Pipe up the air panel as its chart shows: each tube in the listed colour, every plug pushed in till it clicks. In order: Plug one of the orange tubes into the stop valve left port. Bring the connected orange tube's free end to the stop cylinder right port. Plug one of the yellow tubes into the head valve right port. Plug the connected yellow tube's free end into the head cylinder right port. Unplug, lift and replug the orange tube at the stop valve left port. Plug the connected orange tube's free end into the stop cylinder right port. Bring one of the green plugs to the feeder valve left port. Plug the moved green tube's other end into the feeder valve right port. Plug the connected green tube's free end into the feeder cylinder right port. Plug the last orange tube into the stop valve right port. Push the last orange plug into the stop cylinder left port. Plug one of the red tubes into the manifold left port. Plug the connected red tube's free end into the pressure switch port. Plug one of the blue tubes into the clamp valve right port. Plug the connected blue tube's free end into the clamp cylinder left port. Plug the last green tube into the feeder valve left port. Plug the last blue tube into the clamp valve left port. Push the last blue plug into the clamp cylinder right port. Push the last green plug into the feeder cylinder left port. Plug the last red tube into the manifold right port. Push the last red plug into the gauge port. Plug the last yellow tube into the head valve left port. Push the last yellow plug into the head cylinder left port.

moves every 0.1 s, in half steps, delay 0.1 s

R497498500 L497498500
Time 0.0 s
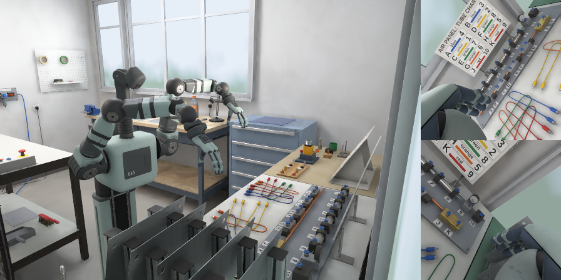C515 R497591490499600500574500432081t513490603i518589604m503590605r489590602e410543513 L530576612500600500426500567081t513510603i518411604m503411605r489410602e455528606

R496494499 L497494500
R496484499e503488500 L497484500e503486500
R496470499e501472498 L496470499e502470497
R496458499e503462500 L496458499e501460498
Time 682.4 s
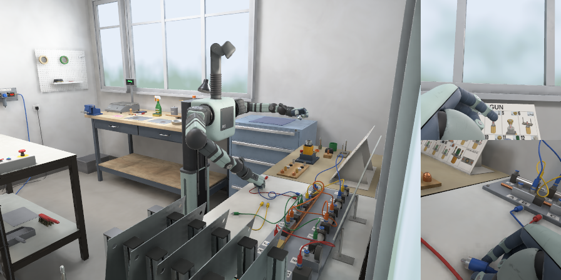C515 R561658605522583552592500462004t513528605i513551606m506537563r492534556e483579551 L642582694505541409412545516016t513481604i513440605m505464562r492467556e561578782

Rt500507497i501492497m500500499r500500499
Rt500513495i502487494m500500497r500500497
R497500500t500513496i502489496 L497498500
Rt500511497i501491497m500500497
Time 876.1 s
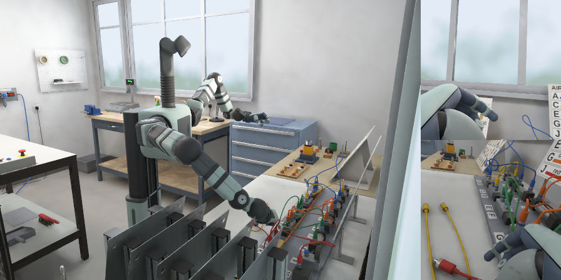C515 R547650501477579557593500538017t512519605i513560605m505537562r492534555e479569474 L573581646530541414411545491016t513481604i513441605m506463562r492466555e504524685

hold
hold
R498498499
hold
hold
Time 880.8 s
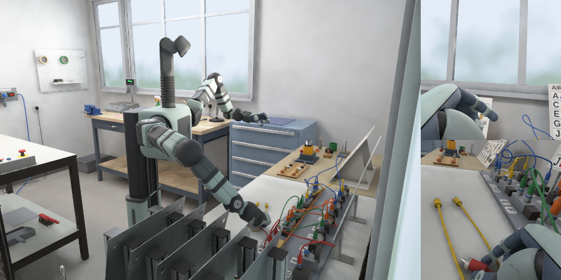C515 R543658513479579558594500535003t514528605i513551606m506537556r492535550e480571474 L574581646530541414411545491016t513481604i513441605m506463562r492466555e504525685

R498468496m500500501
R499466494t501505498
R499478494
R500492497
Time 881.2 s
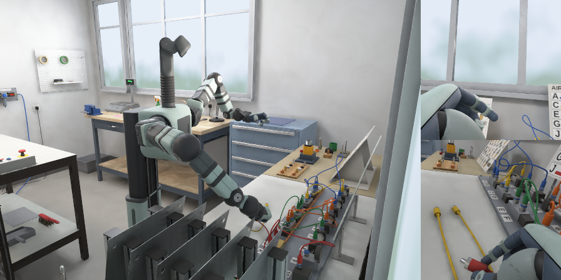C515 R543652511479579558594500535001t514529604i513550606m506537557r492535550e478567473 L573581646530541414411545491016t513481604i513441605m506463562r492466555e504524685

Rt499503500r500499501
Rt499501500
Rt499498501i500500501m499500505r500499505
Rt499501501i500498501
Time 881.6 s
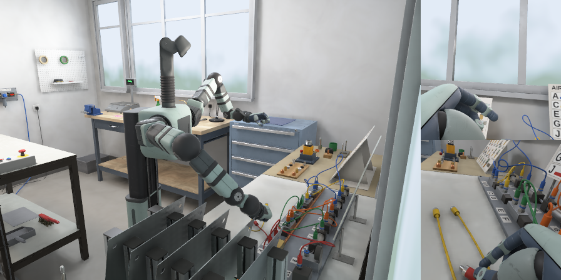C515 R543651511479579558594500535000t513533603i514546605m506537557r492534551e478566473 L573581646530541414411545491016t513481604i513441605m506463562r492466555e504524685

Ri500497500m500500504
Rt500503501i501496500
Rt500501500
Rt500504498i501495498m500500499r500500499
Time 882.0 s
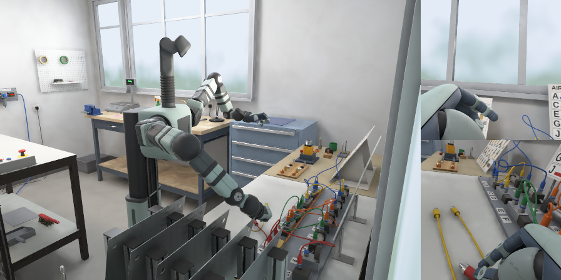C515 R543651511479579558594500535000t513534605i514544606m505537562r492534555e478566473 L573581646530541414411545491016t513481604i513441605m506463562r492466555e504524685

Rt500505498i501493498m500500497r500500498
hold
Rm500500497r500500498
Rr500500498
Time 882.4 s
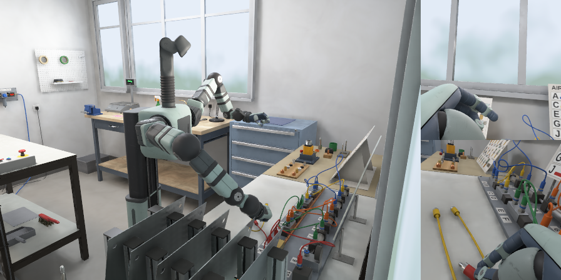C515 R543651511479579558594500535000t512534604i514542605m505537559r492534553e478566473 L573581646530541414411545491016t513481604i513441605m506463562r492466555e504524685

hold
R498498499i500496499
R499498492t500499499i499503500m500500501r500500501
R501498486t500490500i498515502m500500503r500500503
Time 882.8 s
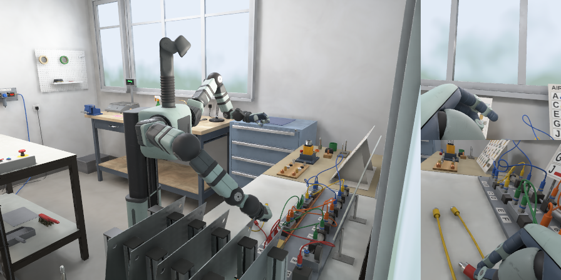C515 R543651511479579558594500535000t512533605i514542605m505537558r492534552e478566473 L573581646530541414411545491016t513481604i513441605m506463562r492466555e504524685

R499498484t500486500i499516500m500500504r500500504
R501498486i499516500
R501500486
R501500486
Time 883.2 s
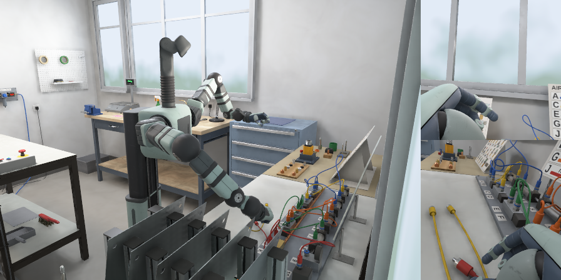C515 R544651508479579558594500535014t512521605i513557606m505537562r492534555e478567473 L573581646530541414411545491016t513481604i513441605m506463562r492466555e504524685

R499498484
R500496487
R499498492
hold
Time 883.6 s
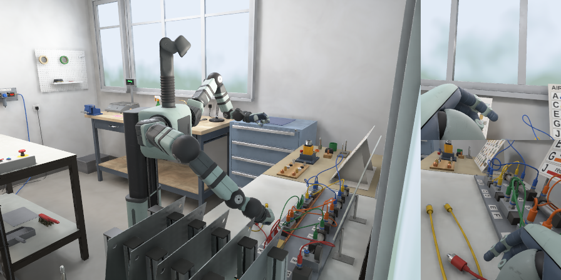C515 R544651505479579558594500535017t512519604i513560606m505537562r492534556e478568473 L573581646530541414411545491016t513481604i513441605m506463562r492466555e504524685

hold
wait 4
R496500502
hold
R497498500
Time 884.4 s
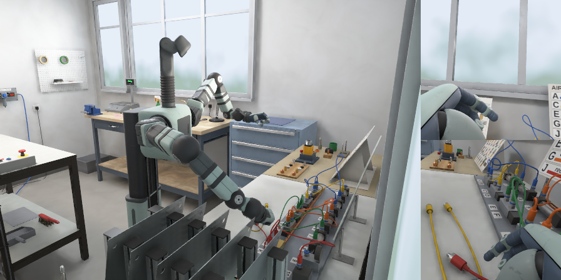C515 R544651505479579558594500535017t512519604i513560606m505537562r492534556e478568473 L573581646530541414411545491016t513481604i513441605m506463562r492466555e504524685

hold
R498500506500504500500t501503500i500497500
R499506524500512500500t500505499i500495499
R497512540500520500500t500501500i500498500
R494522541500526500500t500501500
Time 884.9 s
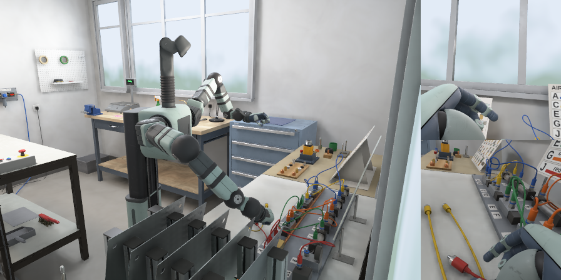C515 R544652507481579559595500531013t513521604i513557606m505537562r492534556e478567472 L573581645530541414411545491016t513481604i513441605m506463562r492466555e504524685

R494530531500524500500i499500500
R495528516i500499500
R498518506
R499508502
